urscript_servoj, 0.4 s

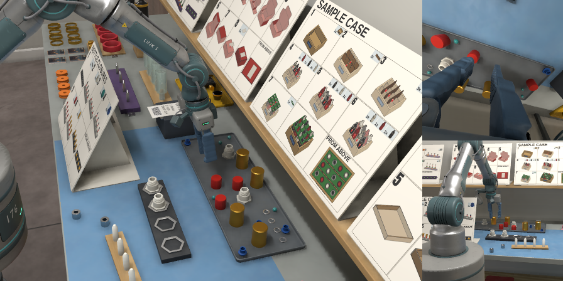R joints -15 44 87 1 40 -6, 668 171 96, 15 5 -99, -35 94 -1, 38. Torso joints 167. Base. Camera 713 -993 881, -2 84 -54, 100 4 2
servoj([-0.2599, 0.7612, 1.5248, 0.0120, 0.6939, -0.1051])
rq_move(148)
set_torso([0.167])
set_base([0.000, 0.000, 0.0000])

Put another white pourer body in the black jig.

servoj([-0.4241, 0.7677, 1.5833, -0.4242, 0.4168, 0.7275])
